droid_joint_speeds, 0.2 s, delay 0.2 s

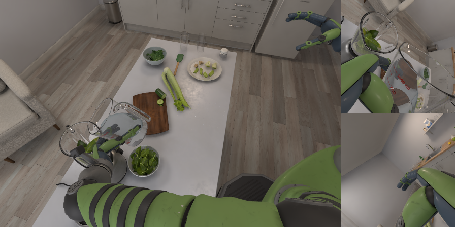R joints -34 -6 0 142 24 -43 43, 508 -9 627, 56 82 -11, 82 -54 18, 118, tips 15 -28 141, 23 110 144, 6 110 144. L joints 66 16 13 90 49 61 6, 532 608 453, 49 -85 -21, -60 -50 62, 102, tips 15 11 145, 22 -106 143, 5 -106 143. Torso joints 530. Camera 212 613 956, 50 -26 -82, -47 -88 -1

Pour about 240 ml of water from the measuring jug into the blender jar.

[0.00, -0.01, 0.00, 0.00, 0.00, 0.00, 0.00, 0.00, 0.000, 0.000, 0.000, 0.000, 0.000, 0.000, 0.000, 0.000, 0.000, -0.04, 0.14, -0.04, -0.22, -0.09, 0.18, 0.33, 0.27, 0.000, 0.000, 0.000, 0.000, 0.000, 0.000, 0.000, 0.000, 0.000, 0.000]
